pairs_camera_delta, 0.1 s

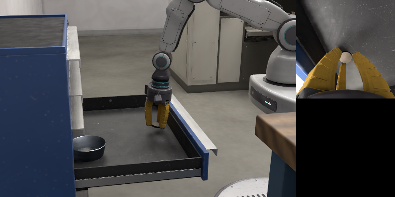R 32 95 1440, -8 94 33, -98 -1 -19, 33. Camera 572, 0 -95 -32

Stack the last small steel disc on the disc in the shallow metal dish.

position x=-17 y=-16 z=-22 rotation rx=+0.6 ry=-2.9 rz=+6.9 grip=-6
